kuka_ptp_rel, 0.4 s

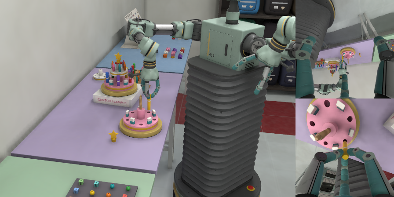R joints 97 23 -98 98 -116 101 6, 491 -73 147, 0 -1 -100, -80 -61 1, 11, tips 0 -12 146, 12 8 147, -12 7 146. L joints 21 102 6 117 -85 107 51, 323 380 342, 17 -39 -91, 61 76 -21, 142, tips 0 82 147, 71 -41 147, -71 -41 147. Torso joints 330. Base. Camera 1384 1116 831, -54 -73 -43, -80 59 1

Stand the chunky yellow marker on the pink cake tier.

R: PTP_REL {A1 -0.72, A2 0.26, A3 -0.22, A4 -0.13, A5 -0.37, A6 -0.68, A7 -0.05}
R: GRIP(0.0)
L: PTP_REL {A1 -0.07, A2 0.02, A3 0.06, A4 0.01, A5 0.02, A6 -0.03, A7 0.02}
